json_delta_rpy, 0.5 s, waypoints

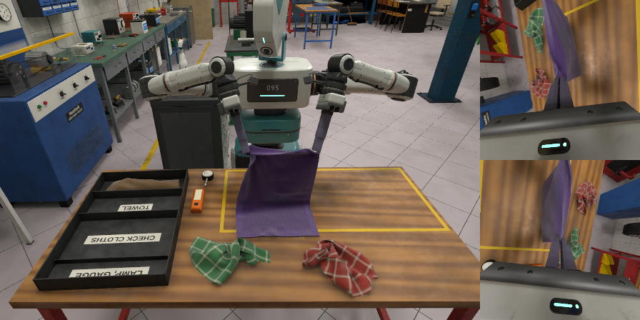R 496 -111 1071, 37 26 -89, 92 1 38, 5. L 487 116 1068, 37 -25 -89, -92 -1 -38, 3. Base. Camera 1299 -106 1535, -85 -2 -53, -1 100 -2

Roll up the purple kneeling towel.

{"right": {"position": {"x": -63.7, "y": -0.6, "z": -52.8}, "rotation": {"roll": 0.2, "pitch": 11.0, "yaw": 0.0}, "grip": 0.00}, "left": {"position": {"x": -62.0, "y": 0.4, "z": -51.4}, "rotation": {"roll": -0.3, "pitch": 11.2, "yaw": -0.3}, "grip": 0.01}, "base": {"forward": 0.0, "left": -0.2, "turn_left": 0.0}}
